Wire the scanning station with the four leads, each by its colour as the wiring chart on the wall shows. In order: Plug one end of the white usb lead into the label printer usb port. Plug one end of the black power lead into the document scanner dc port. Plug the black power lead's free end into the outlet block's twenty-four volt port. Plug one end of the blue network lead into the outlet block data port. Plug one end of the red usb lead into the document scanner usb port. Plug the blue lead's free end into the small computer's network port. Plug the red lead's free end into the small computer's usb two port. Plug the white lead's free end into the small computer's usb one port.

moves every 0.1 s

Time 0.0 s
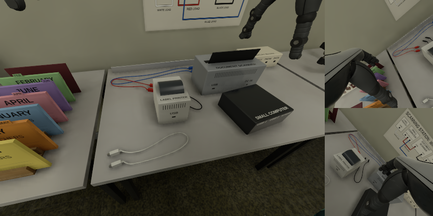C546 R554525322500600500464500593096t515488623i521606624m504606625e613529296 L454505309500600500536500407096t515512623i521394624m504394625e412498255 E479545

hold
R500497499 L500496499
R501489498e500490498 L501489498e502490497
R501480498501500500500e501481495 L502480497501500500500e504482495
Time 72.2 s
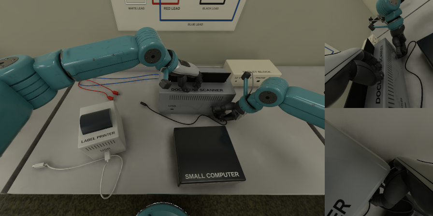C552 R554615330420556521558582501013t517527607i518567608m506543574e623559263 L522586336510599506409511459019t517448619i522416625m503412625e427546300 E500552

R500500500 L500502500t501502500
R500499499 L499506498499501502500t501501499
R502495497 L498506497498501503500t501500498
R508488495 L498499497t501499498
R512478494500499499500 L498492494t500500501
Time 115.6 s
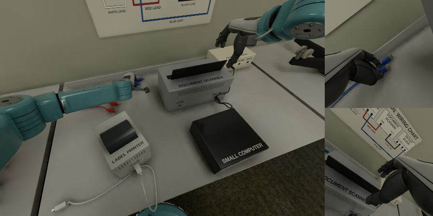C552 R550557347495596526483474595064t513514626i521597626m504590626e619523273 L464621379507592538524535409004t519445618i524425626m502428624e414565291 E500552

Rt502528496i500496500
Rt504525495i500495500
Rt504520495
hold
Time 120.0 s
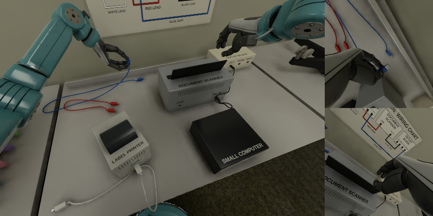C552 R550557347495597526483474595023t518551620i521589626m504588625e619523272 L462578380585533541529406517004t519445618i524424626m502428624e415557295 E500552

hold
hold
hold
B501497500
B502492500
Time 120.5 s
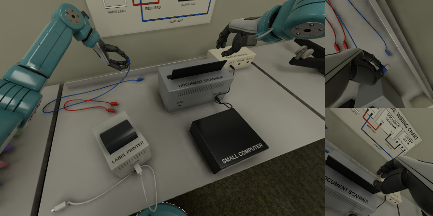C552 R550556347495596526483474595023t518551620i521589626m504588625e619523273 L462578380585533542528406517004t519445618i524424626m502428624e416557295 E500552

B504485500
B506479500
B508473500
B509468500
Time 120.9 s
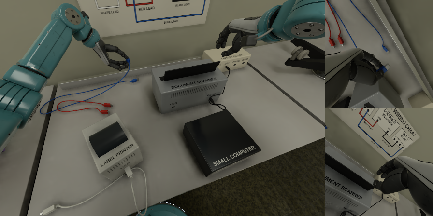C552 R550557347496596526483474595023t518551620i521589626m504588625e619523273 L462578380585533542528406517004t519445618i524424626m502428624e415557295 E500552

B510463500
B511458500
B513453500
B515449500
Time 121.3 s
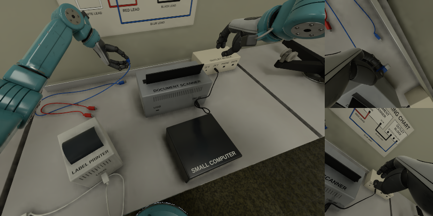C552 R550556347496596526483474595023t518551620i521589626m504588625e619523273 L462578380585533542528406517004t519445618i524424626m502428624e415557295 E500552

B516445500
B516441500
B517438500
B518436500
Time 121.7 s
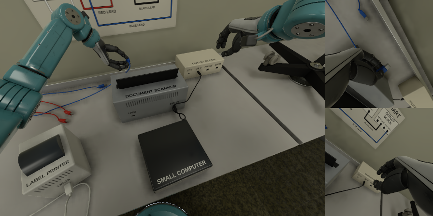C552 R550557347495596526483474595023t518551620i521589626m504588625e619523273 L462578380585533542529406517004t519445618i524424626m502428624e415557295 E500552

B519434500
B519432501
B519431501
B519430500
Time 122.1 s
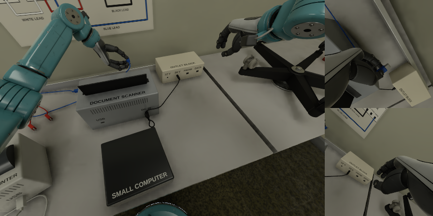C552 R550557347495597526483474595023t518551620i521589626m504588625e619523273 L462578380585533542529406517004t519445618i524424626m502428624e415557295 E500552

B519430500
B519431500
B519432500
B519434500
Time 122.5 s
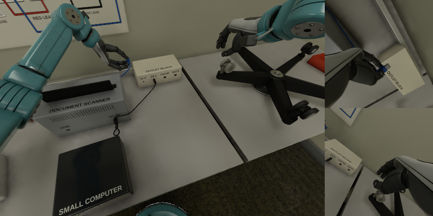C552 R550557347495597526483474595023t518551620i521589626m504588625e619523273 L462578380585533542529406517004t519445618i524424626m502428624e415557295 E500552

B518435500
B517438500
B516441500
B516444500
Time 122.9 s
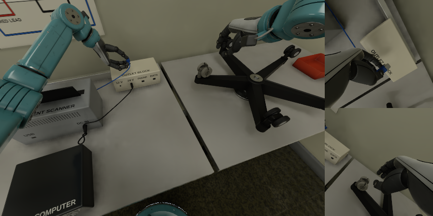C552 R550557347495597526483474595023t518551620i521589626m504588625e619523273 L462578380585533542529406517004t519445618i524424626m502428624e415557295 E500552

B515448500
B513453500
B512457500
B511462500
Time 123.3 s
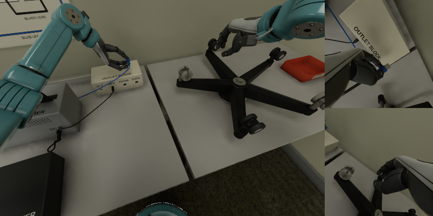C552 R550557347495596526483474595023t518551620i521589626m504588625e619523273 L462578380585533542529406517004t519445618i524424626m502428624e415557295 E500552

B509467500
B507473500
B506479500
B504485500
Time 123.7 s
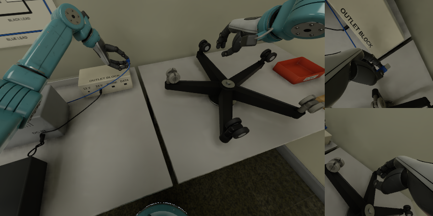C552 R550557347495596526483474595023t518551620i521589626m504588625e619523273 L462578380585533542529406517004t519445618i524424626m502428624e415557295 E500552

B503490500
hold
hold
hold
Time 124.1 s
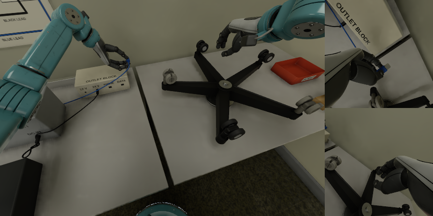C552 R550557347495597526483474595023t518551620i521589626m504588625e619523272 L462578380585533542529406517004t519445618i524424626m502428624e415557295 E500552

hold
hold
hold
hold
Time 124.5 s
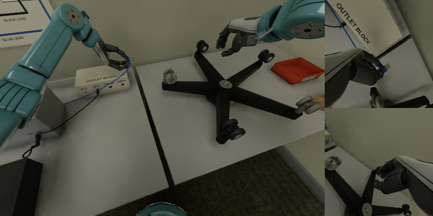C552 R550557347495596526483474595023t518551620i521589626m504588625e619523272 L462578380585533542529406517004t519445618i524424626m502428624e415557295 E500552

R491504503500499500500 L499501498
R482508506500498500500 L498503495
R473512511501496500500 L497506493
R468515514501494500500 L498508491
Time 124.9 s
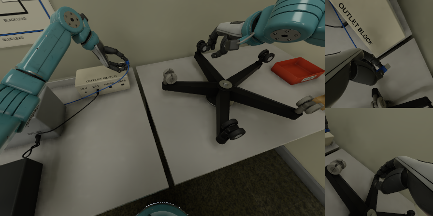C552 R541560350494596526479473594023t518551620i521589626m504588625e615524277 L461580378585533542529406517004t519445618i524424626m502428624e413559294 E500552

R463518515501492501500 L498511489
R460520516502491501500e475506523 L497513488
R459520517502490501500 L496515486
R459520517502489501500 L496516484
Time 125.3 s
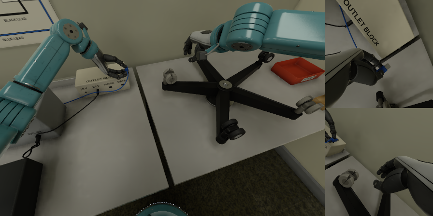C552 R526568356491596527468472591023t518551620i521589626m504588625e604527287 L460585373585533542529406516004t519445618i524424626m502428624e409564290 E500552

R459520518502488501500 L496518482
R459520518502488501500 L496519482
R459520518502488501500e469511517 L496520483
R459520518502487501500e466510516 L496520484
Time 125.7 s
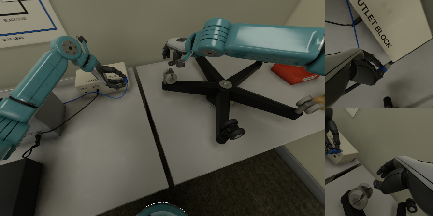C552 R506577365484595526451469582023t518551620i521589626m504588625e591532295 L458594365585533542529406517004t519445618i524424626m502428624e403571283 E500552

R459520518502488501500e465511514 L496518486
R460519517502489501500e463512512 L496517487
R461519517502490501500e461512510 L496517489
R463518517502491501500 L496516491
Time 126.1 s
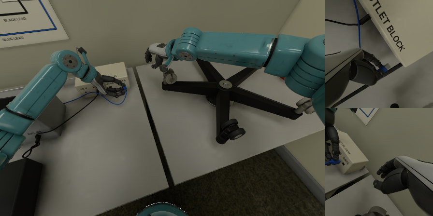C552 R489586372479595525439467572023t518551620i521589626m504588625e575536301 L456601360585533542529406516004t519445618i524424626m502428624e400576277 E500552

R467516516501493501500 L497515493
R471515514501494501500 L497513495
R476512511501496501500 L498511498
R481510509501497501500 L498509500
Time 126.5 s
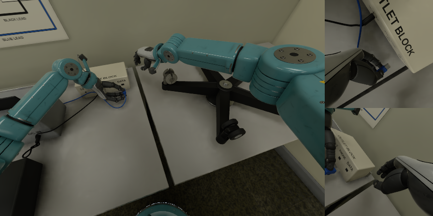C552 R477591377476594524434466567023t518551620i521589626m504588625e559542302 L455606358585533542528406516004t519445618i524424626m502428624e398578274 E500552

R489505505 L499506500
R496502502
hold
hold
hold
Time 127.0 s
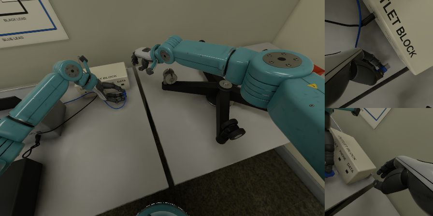C552 R475592378476594524433466566023t518551620i521589626m504588625e555544302 L455607358585533542529406517004t519445618i524424626m502428624e399579274 E500552

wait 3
L499500501
hold
L500499500
hold
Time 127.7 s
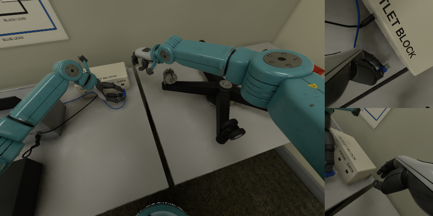C552 R475592378476594524433466566023t518551620i521589626m504588625e555544302 L455607358585533542529406517004t519445618i524424626m502428624e399578274 E500552

hold
hold
L498502508503502506500
L497503517506505511500
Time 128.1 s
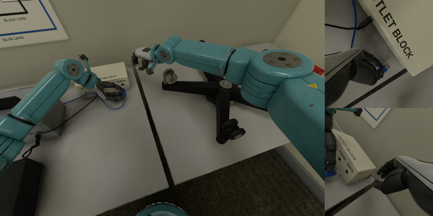C552 R475592378476594524433466566023t518551620i521589626m504588625e555544302 L454608360584536541534407513004t519445618i524424626m502428624e399578275 E500552

L497502518505504509500
L496501515
hold
L500500503
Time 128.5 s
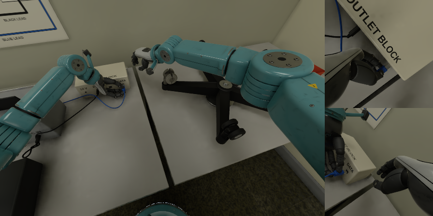C552 R475592378476594524433466566023t518551620i521589626m504588625e555544302 L453608365583540540539409509004t519445618i524424626m502428624e402576279 E500552

hold
hold
L499500501501500501500
hold
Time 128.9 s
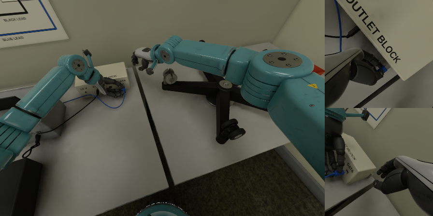C552 R475592378476594524433466566023t518551620i521589626m504588625e555544302 L453609366582540540540409509004t519445618i524424626m502428624e402576280 E500552

L499500502501500501500
L499500503
L499500504
L499500504
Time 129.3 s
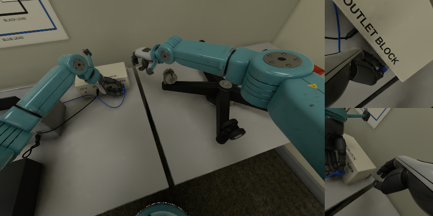C552 R475592378476594524433466566023t518551620i521589626m504588625e555544302 L453609367582540540541409508003t519445618i524424626m502428624e403575280 E500552

L499499504
L499499504
L499499504
hold
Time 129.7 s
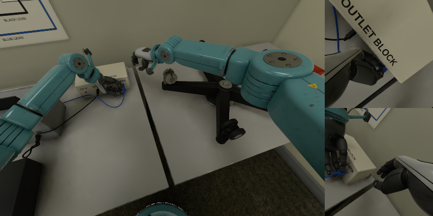C552 R475592378476594524433466566023t518551620i521589626m504588625e555544302 L452609368582541540541409509003t519445618i524424626m502428624e404575281 E500552

hold
hold
L499500504
L498500506501500500500
L498499507502500501500t503480487m501511496
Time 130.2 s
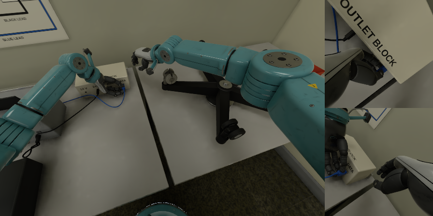C552 R475592378476594524433466566023t518551620i521589626m504588625e555544302 L452609368582541540541409509003t519445618i524424626m502428624e404575282 E500552

L497499508
L497500509
L497500509i499515497
L497500507
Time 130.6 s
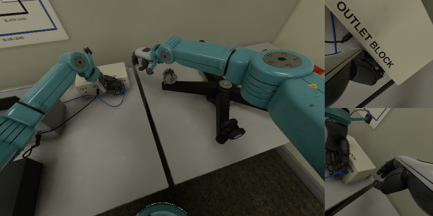C552 R475592378476594524433466566023t518551620i521589626m504588625e555544302 L452609370582541540541409508003t519444618i524424626m501428624e405574283 E500552

Lm502510497
hold
hold
L498500504
L499500501
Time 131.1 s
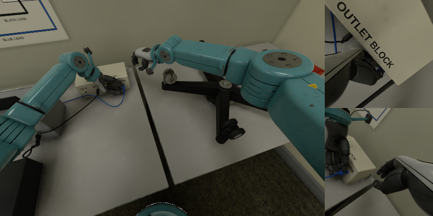C552 R475592378476594524433466566023t518551620i521589626m504588625e555544302 L452609370582541540541409508004t519444618i524424626m501428624e405574283 E500552

L500500500502500500500
L500500499
L500500498
hold
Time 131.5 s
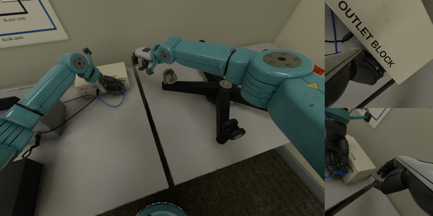C552 R475592378476594524433466566023t518551620i521589626m504588625e555544302 L452609369582540541541409507003t520444618i525423626m502428624e404575281 E500552

L500500499
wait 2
Lt497506503i501486500m499489500
Lt496510505i501484500m500488501
Lt494513506i500484500m500488501
Lt495511504i500491499m500488500
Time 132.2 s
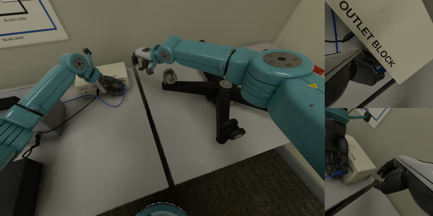C552 R475592378476594524433466566023t518551620i521589626m504588625e555544302 L452609369582540541541409507024t517452622i525409626m502417625e404575281 E500552

Lt500500499i498501500m501493500
Lt502495497i497505500m501496500
Lt503493497i497505500m502500500
hold
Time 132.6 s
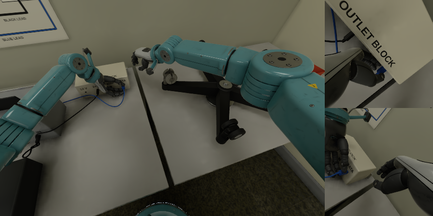C552 R475592378476594524433466566023t518551620i521589626m504588625e555544302 L452609369582540541541409507025t517451621i523411626m503411625e404575281 E500552

Lm501501500
Li499500500
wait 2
R504497498 L494494494
R510495496500501500500 L488487488
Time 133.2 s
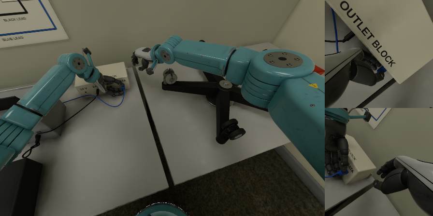C552 R476592377476594524434466566023t518551620i521589626m504588625e556544302 L451608368582540541541409507022t518449620i521412626m504412625e403575280 E500552

R515493494500502500500e519487501 L487481484499503503500e482490493
R517492493500503500500 L490478483497506507500
R520490492499504500500 L494478486497510510500
R523489490499504499500 L497481489496512512500
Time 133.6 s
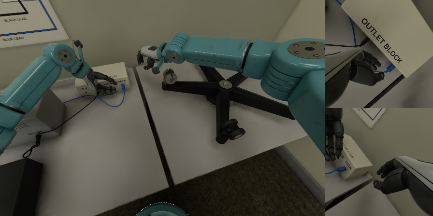C552 R483589375477594525436466569023t518551620i521589626m504588625e566539302 L447600361581548533550413505022t518449620i521412626m504412625e397570279 E500552

R526487489499505499500 L499483492496513513500
R527487488499506499500 L500484493497513514500
R527487488499506499500 L501485494498513514500
R527487489499506499500 L502485495499513514500
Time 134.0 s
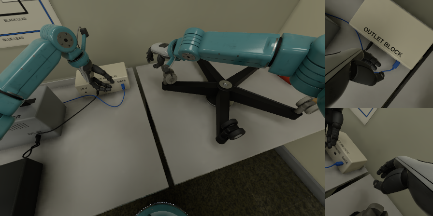C552 R494583370480594526442467574023t518551620i521589626m504588625e578535300 L446593357574565516566425498022t518449620i521412626m504412625e399563285 E500552

R527487489499507500500e526489492 L502485496500513514500
R527487488499508500500 L502485497501513514500
R527487488498508499500 L502485498501512513500
R527487489498508499500 L502486500502512513500e505480508
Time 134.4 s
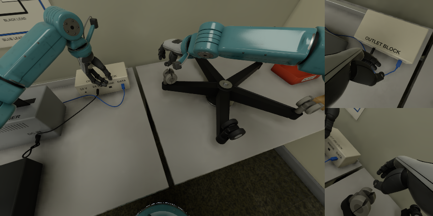C552 R506577365483595527451468581023t518551620i521589626m504588625e589531296 L446587355561579504578440484022t518449620i521412626m504412625e402556289 E500552

R526486489498507499500 L501487502503513514500e504477508
R526487488499507499500 L499488505504513514500e505480507
R527487488499508499500 L499491508504513513500
R527487489499508499500 L498494510505512513500
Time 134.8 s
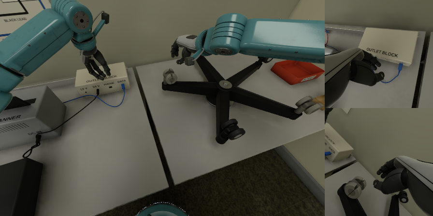C552 R516573361487595527458470586023t518551620i521589626m504588625e598528291 L446583357546589498584456468022t518449620i521412626m504412625e405549292 E500552

R527487489498508499500 L498496511506512512500
R527487489498508499500 L498498511506513512500
R527487489499507500500 L497500511507513512500
R527487489499507500500e518491484 L497500511508512512500
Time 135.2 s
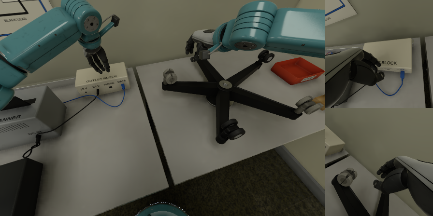C552 R529566356491596527470471591023t518551620i521589626m504588625e606525286 L444582362527596499582477447022t518449620i521412626m504412625e406546293 E500552

R527487489498507499500 L497501511508512511500
R526487489499506499500 L497502511509513510500
R524489490499505500500 L497503512510513510500
R522490491499504500500 L497504512510512510500
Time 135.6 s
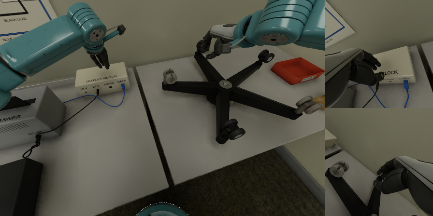C552 R541561351494596526478473594023t518551620i521589626m504588625e613523279 L442583367512599509572497431022t518449620i521412626m504412625e405547293 E500552

R520490492499504500500 L497505512510512509500
R518491492499503499500 L496505512511513508500
R516492493499502499500 L495505513512513507500
R514493495500502500500 L495507515512512507500
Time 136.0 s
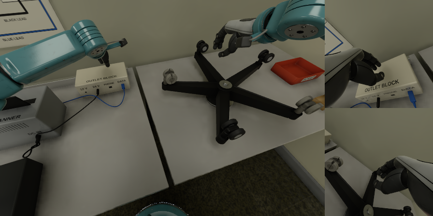C552 R549557348495597526482474595023t518551620i521589626m504588625e618522273 L440585373502597523557518420022t518449620i521412626m504412625e401549290 E500552

R508496497 L495509517512512506500
R503499499 L494509517512511505500
L495506510507507503500
L498502503503503501500
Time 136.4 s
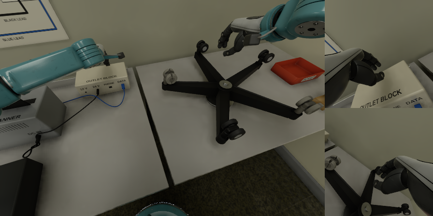C552 R551556347495596526483474595023t518551620i521589626m504588625e620522271 L438588380499593537543533416022t518449620i521412626m504412625e398552287 E500552

hold
L500500500
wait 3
R499500500
hold
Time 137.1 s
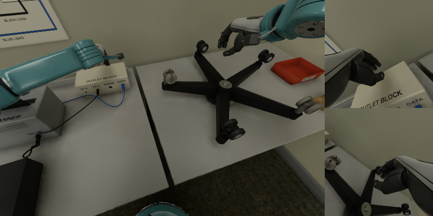C552 R551556347495596526483474595023t518551620i521589626m504588625e619522272 L438588380500593538543534416022t518449620i521412626m504412625e398552287 E500552

hold
hold
B499502500
B498506499
B496511499
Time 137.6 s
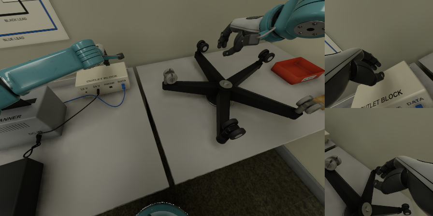C552 R550556347495597526483474595023t518551620i521589626m504588625e619522272 L438588380500593538543534416022t518449620i521412626m504412625e397552287 E500552

R499500500 B494517498
B492523497
B489529496
B487535495
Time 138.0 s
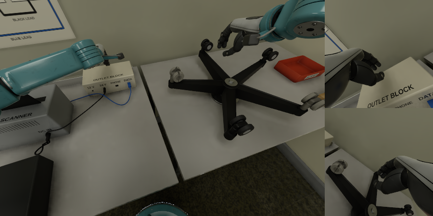C552 R550556347495596526483474595023t518551620i521589626m504588625e617522271 L438588380500593538543534416022t518449620i521412626m504412625e396552287 E500552

B486539495
B484544495
B483548494
B481552493
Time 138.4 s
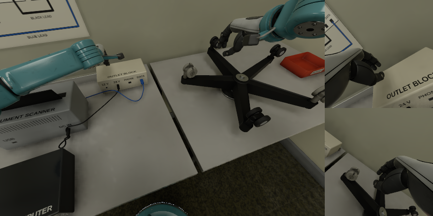C552 R550556347495596526483474595023t518551620i521589626m504588625e619522272 L438588380500593538543534416022t518449620i521412626m504412625e398552287 E500552

B480556492
B479559492
B478562492
B477564492
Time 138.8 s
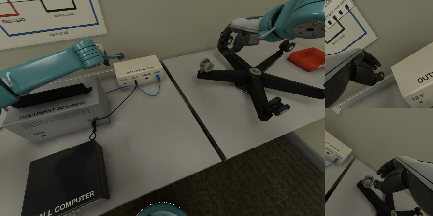C552 R550556347495596526483474595023t518551620i521589626m504588625e619522272 L438588380500593538543534416022t518449620i521412626m504412625e398552287 E500552

B476566492
B476567491
B476568491
B476568491
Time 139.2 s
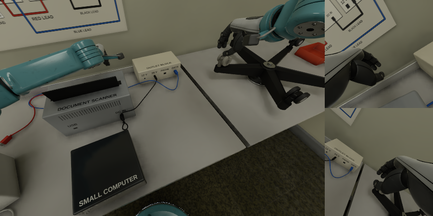C552 R550556347495596526483474595023t518551620i521589626m504588625e616522270 L438588380500593538543534416022t518449620i521412626m504412625e394552286 E500552

B476567491
B476567491
B476565492
B477563492
